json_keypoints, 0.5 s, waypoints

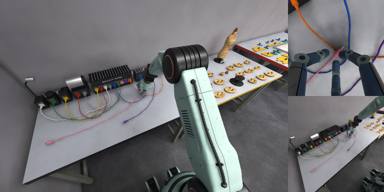R 626 -33 47, 31 14 -94, -70 -63 -33, 21, tips 0 -25 147, 14 8 147, -14 8 147. Base. Camera 47 181 681, 62 -24 -75, -36 -93 0
{"arm": {"points": [588.2, -49.6, 159.7, 640.5, -19.5, 53.9, 611.4, -45.8, 40.2], "thumb": [0.0, -24.7, 146.8], "index": [13.5, 7.7, 146.6], "middle": [-13.7, 8.1, 146.7]}, "base": [0.0, 0.0, 0.000]}

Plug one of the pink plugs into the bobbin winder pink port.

{"arm": {"points": [557.7, -25.7, 150.4, 634.8, -10.1, 57.5, 611.3, -40.7, 42.1], "thumb": [0.0, -24.8, 146.7], "index": [14.1, 8.1, 146.5], "middle": [-14.1, 8.6, 146.2]}, "base": [-0.6, 0.0, 0.000]}
